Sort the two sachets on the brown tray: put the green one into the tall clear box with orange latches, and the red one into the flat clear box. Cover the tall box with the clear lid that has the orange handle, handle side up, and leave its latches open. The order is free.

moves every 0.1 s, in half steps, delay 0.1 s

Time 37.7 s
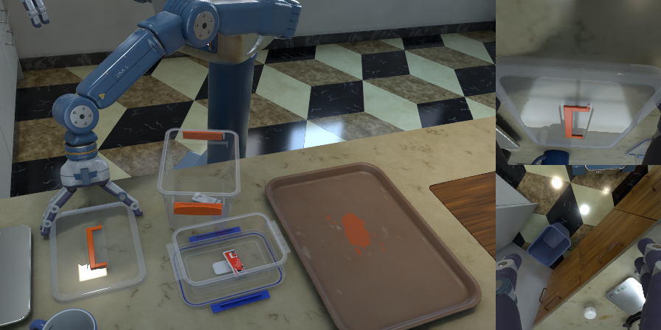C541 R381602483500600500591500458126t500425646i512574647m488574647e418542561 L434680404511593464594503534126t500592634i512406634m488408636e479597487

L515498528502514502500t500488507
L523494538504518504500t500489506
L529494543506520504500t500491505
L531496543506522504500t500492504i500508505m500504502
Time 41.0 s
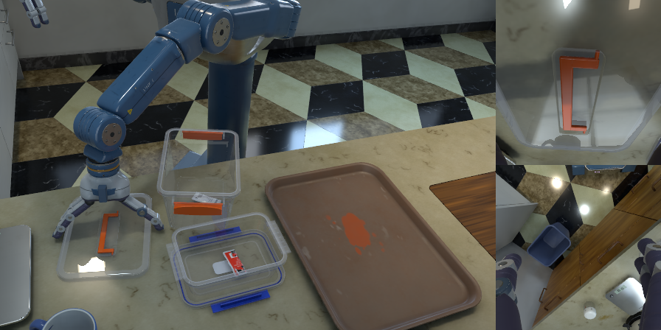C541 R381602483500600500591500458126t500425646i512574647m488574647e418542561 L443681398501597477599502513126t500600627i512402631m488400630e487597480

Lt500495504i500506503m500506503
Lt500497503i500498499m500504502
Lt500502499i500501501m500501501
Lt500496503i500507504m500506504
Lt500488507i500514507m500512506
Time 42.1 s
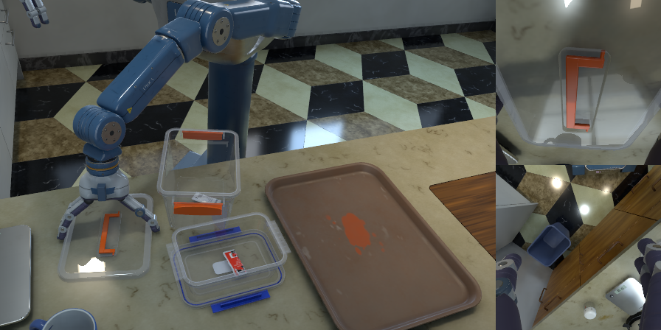C541 R381602483500600500591500458126t500425646i512574647m488574647e418542561 L443680398501597476599502513126t500594632i512410636m488411636e487596480

L513482530t500489507i500510505
L513476532
L513484528
L516504526t500490506i500508505m500508504
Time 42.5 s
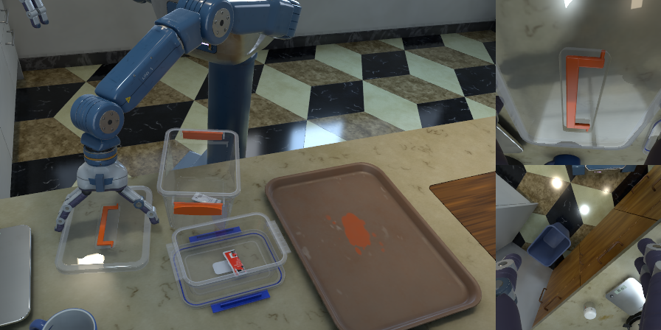C541 R381602483500600500591500458126t500425646i512574647m488574647e418542561 L442674399501597476599502513126t500595632i512410636m488411637e487593481

L518516524i500508504m500507504
Lt500491505i500507504m500506503
hold
hold
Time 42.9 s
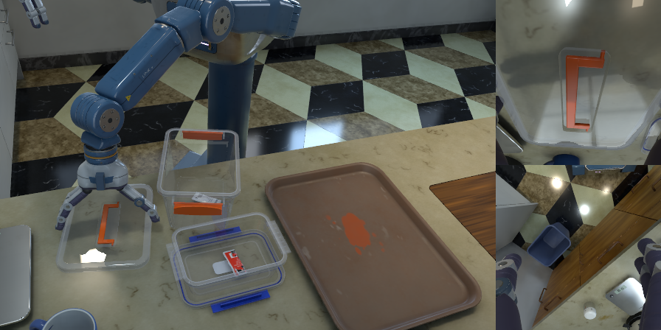C541 R381602483500600500591500458126t500425646i512574647m488574647e418542561 L443674399501597476599502513126t500595632i512410636m488411637e487592481

L514510522t500491506
L512496522t500489507i500509505m500508504
L508474526
L501444532502502496500
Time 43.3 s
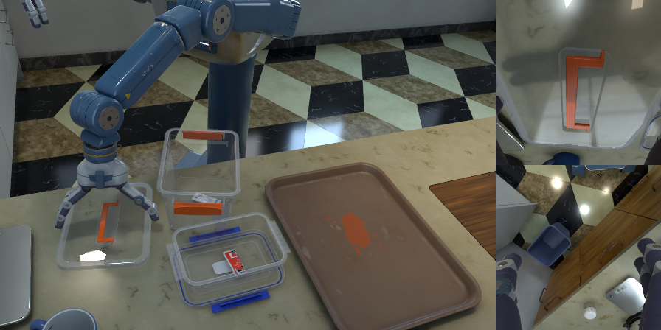C541 R381602483500600500591500458126t500425646i512574647m488574647e418542561 L442672399501597476599502513126t500594632i512410636m488411636e487591482

L495422542504504494500
L497406548504504494500
L511404554504504494500t500491506i500508505m500507504
L535406553500504498500
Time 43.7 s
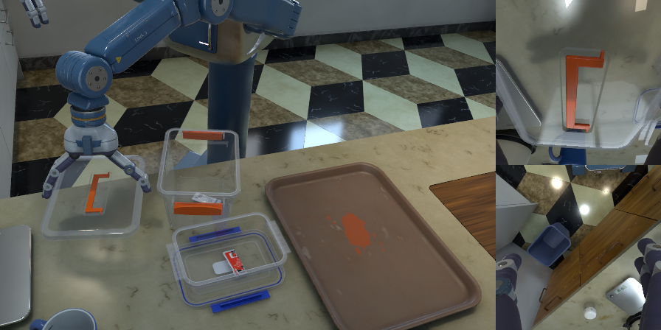C541 R381602483500600500591500458126t500425646i512574647m488574647e418542561 L439652403502597475599501511126t500594632i512410636m488411636e486584486

L569434555502504498500
L597456554t500492505i500507504
L611470548502504500500t500493504i500506503m500505503
L615478542t500494504i500505503
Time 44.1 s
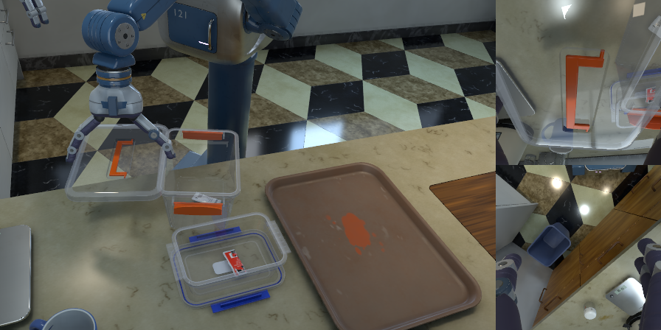C541 R381602483500600500591500458126t500425646i512574647m488574647e418542561 L453639413502597475600500509126t500595632i512409636m488411637e492563497

L613488540500504502500t500495503i500505502m500504502
L611496538
L611506536502502500500
L593518530t500493505i500506504m500505503
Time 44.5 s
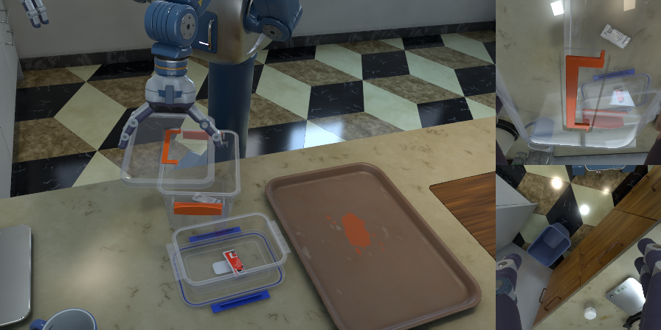C541 R381602483500600500591500458126t500425646i512574647m488574647e418542561 L476638420499597475600502506126t500595632i512409635m488410636e508548506

L566528521500502498500t500491506i500507505m500507504
L536528513t500490506i500508505
Lt500490506i500509505m500508504
L502502504t500492505i500508504m500507504
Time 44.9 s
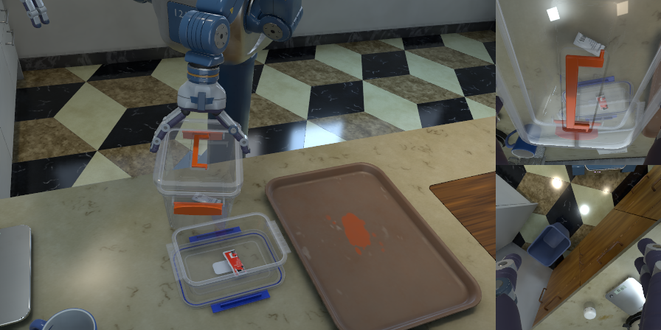C541 R381602483500600500591500458126t500425646i512574647m488574647e418542561 L487643424499597475600502505126t500594632i512409636m488410636e520545507

Lt500493504i500507503m500506503
Lt500494504i500506503m500505503
hold
Lt500492505i500507504m500506503
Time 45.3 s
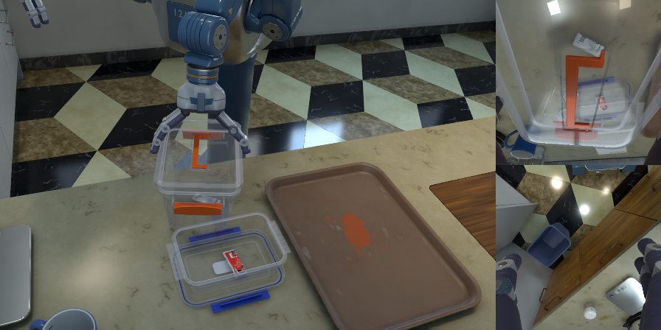C541 R381602483500600500591500458126t500425646i512574647m488574647e418542561 L487643424500597475600502505126t500595632i512410636m488410636e520545507

L504498502
hold
hold
hold
